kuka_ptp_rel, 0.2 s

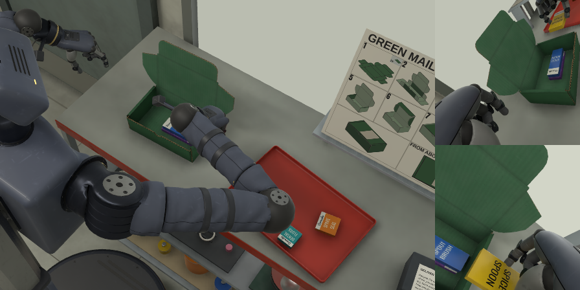R joints 65 48 -82 126 34 -83 79, 476 -144 121, 0 0 -100, 100 0 0, 26, tips 15 18 124, 15 72 125, 7 45 63, -10 42 56, -22 42 51. L joints 35 80 -45 127 80 -40 -3, 445 243 170, 12 -12 -99, -69 70 -17, 41, tips 15 -9 125, 15 -85 125, 6 -44 74, -10 -40 66, -21 -39 59. Torso joints 735. Base. Camera -230 -676 1370, 46 32 -83, 58 -81 1

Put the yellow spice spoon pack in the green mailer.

R: PTP_REL {A1 0.70, A2 -8.31, A3 -0.68, A4 -4.41, A5 -0.51, A6 -2.50, A7 0.89}
R: GRIP(10.4)
L: PTP_REL {A1 0.09, A2 -0.02, A3 0.05, A4 0.06, A5 -0.02, A6 -0.13, A7 0.11}
L: GRIP(41.1)
